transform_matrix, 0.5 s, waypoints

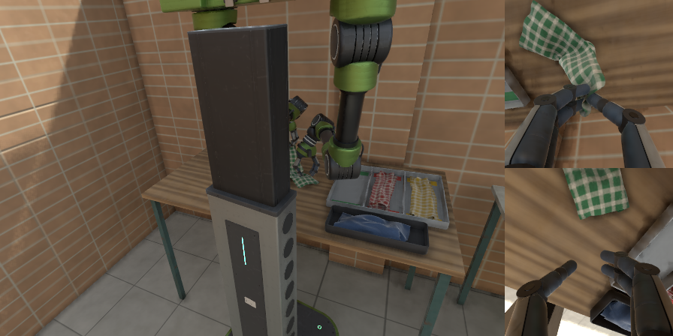R 379 47 117, 0 -1 -100, 70 -71 0, 34, tips 0 -26 145, 12 25 146, -12 25 146. L 555 220 162, 16 -2 -99, 12 99 0, 0, tips 0 5 142, 12 -7 145, -12 -6 145. Base. Camera -681 -432 771, 71 53 -47, 56 -83 -8
right matrix: 0.712 0.703 -0.004 0.379 0.702 -0.712 -0.006 0.047 -0.007 0.002 -1.000 0.117; gripper: 0.034; thumb: 0.000 -0.026 0.145; index: 0.012 0.025 0.146; middle: -0.012 0.025 0.146
left matrix: -0.980 0.122 0.155 0.555 0.120 0.993 -0.020 0.220 -0.157 -0.001 -0.988 0.162; gripper: 0.000; thumb: 0.000 0.005 0.142; index: 0.012 -0.007 0.145; middle: -0.012 -0.006 0.145
base: 0.000 0.000 0.000

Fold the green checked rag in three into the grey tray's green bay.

right matrix: 0.599 0.801 -0.004 0.403 0.801 -0.599 -0.001 0.082 -0.003 -0.002 -1.000 0.107; middle: -0.012 0.024 0.146
left matrix: -0.994 0.080 0.070 0.596 0.080 0.997 -0.003 0.255 -0.070 0.003 -0.998 0.124; thumb: 0.000 -0.011 0.133; index: 0.012 0.008 0.138; middle: -0.012 0.008 0.137
